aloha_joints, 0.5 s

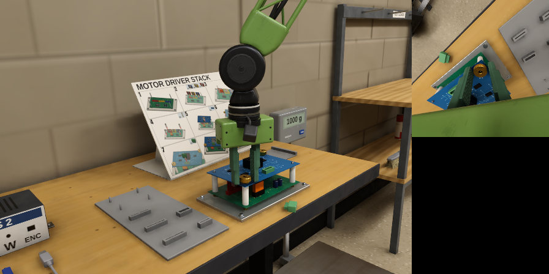R joints -14 47 100 0 32 63, 862 197 872, 0 0 -100, 76 65 0, 32. Torso joints 662. Base. Camera 649 840 1157, 41 -88 -26, -91 -41 -5
[-0.240, 0.824, 1.750, 0.001, 0.564, 1.102, 0.31, 0.662, 0.000, 0.000, 0.000]

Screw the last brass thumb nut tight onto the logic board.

[-0.242, 0.825, 1.747, -0.009, 0.569, 0.285, 0.31, 0.662, 0.000, 0.000, 0.000]
